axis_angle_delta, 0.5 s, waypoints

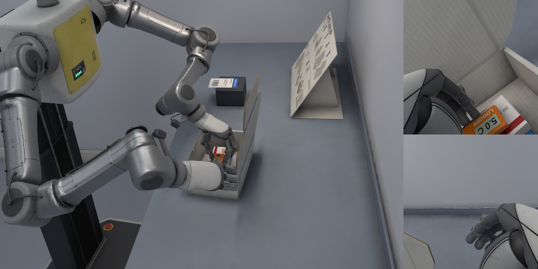R 633 -327 235, -6 70 -71, 100 8 0, 69, tips 12 8 134, 25 93 135, 7 93 135, -11 95 131. L 562 -35 70, 3 0 -100, -100 1 -3, 31, tips 15 -26 134, 25 -73 135, 6 -73 135, -11 -68 131. Base. Camera 916 -1215 988, -27 78 -56, 96 27 -8

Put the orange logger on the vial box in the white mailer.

right position: 1.5 4.3 0.0; rotation: 0.49 0.86 -0.14 0.1; gripper: 5.4; thumb: 0.1 0.8 0.0; index: 0.0 -0.9 0.0; middle: 0.0 -0.8 0.0; ring: 0.0 -0.9 0.0
left position: 0.0 0.1 -0.1; rotation: -0.72 0.43 0.54 0.2; gripper: 1.8; thumb: 0.0 0.0 -0.1; index: 0.0 -0.1 0.0; middle: 0.0 -0.1 0.0; ring: 0.0 -0.1 0.0
base: -0.1 0.1 0.0
